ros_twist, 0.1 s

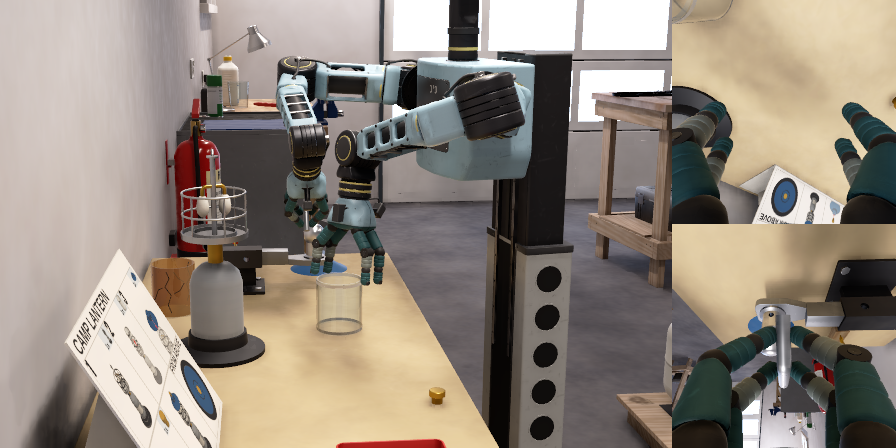R 358 -137 186, -10 -56 -83, 99 -17 0, 7, tips 18 -12 131, 19 11 131, -19 11 131, -19 -12 131. L 365 251 165, 13 10 -99, -60 80 0, 99, tips 19 58 131, 19 -57 131, -19 -57 132, -19 57 131. Base. Camera 758 1804 614, -23 -95 -22, -97 23 0

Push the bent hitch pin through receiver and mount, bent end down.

right_twist: {linear: {x: 0.004, y: 0.000, z: -0.002}, angular: {x: 0.00, y: 0.00, z: 0.00}}
right_gripper: {position: 0.000}
right_thumb: {thumb_x: 0.000, thumb_y: 0.000, thumb_z: 0.000}
right_index: {index_x: 0.000, index_y: 0.000, index_z: 0.000}
right_middle: {middle_x: 0.000, middle_y: 0.000, middle_z: 0.000}
right_ring: {ring_x: 0.000, ring_y: 0.000, ring_z: 0.000}
left_twist: {linear: {x: 0.004, y: 0.000, z: -0.001}, angular: {x: 0.00, y: 0.00, z: 0.00}}
left_gripper: {position: 0.099}
left_thumb: {thumb_x: 0.000, thumb_y: 0.000, thumb_z: 0.000}
left_index: {index_x: 0.000, index_y: 0.000, index_z: 0.000}
left_middle: {middle_x: 0.000, middle_y: 0.000, middle_z: 0.000}
left_ring: {ring_x: 0.000, ring_y: 0.000, ring_z: 0.000}
cmd_vel: {linear: {x: 0.065, y: 0.033}, angular: {z: 0.08}}
